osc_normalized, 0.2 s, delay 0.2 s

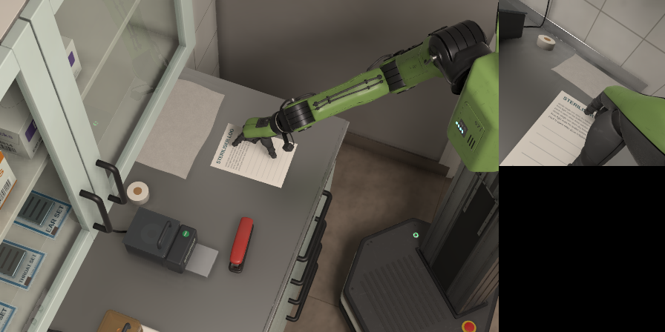R 464 -385 35, 8 3 -100, 75 -66 4, 69, tips 15 -10 124, 16 104 124, 6 44 74, -10 40 66. Camera 927 642 2065, -19 -43 -88, -92 40 0

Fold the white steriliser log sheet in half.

[-0.001, -0.006, -0.047, 0.008, 0.011, -0.009, -0.44, 0.000, 0.000, 0.000, 0.000, 0.000, 0.000, 0.000, 0.000, 0.000, 0.000, 0.000, 0.000]
